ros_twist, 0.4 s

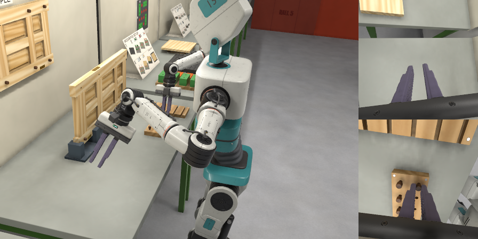R 354 -267 47, 1 25 -97, -100 2 0, 13. L 401 487 214, 40 28 -87, 91 2 42, 23. Base. Camera -90 1496 939, 18 -88 -45, -97 -23 6

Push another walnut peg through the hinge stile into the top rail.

right_twist: {linear: {x: 0.000, y: 0.000, z: 0.053}, angular: {x: 0.00, y: 0.00, z: 0.00}}
right_gripper: {position: 0.000}
left_twist: {linear: {x: 0.000, y: 0.000, z: 0.000}, angular: {x: 0.00, y: 0.00, z: 0.00}}
left_gripper: {position: 0.023}
cmd_vel: {linear: {x: 0.000, y: 0.000}, angular: {z: 0.000}}
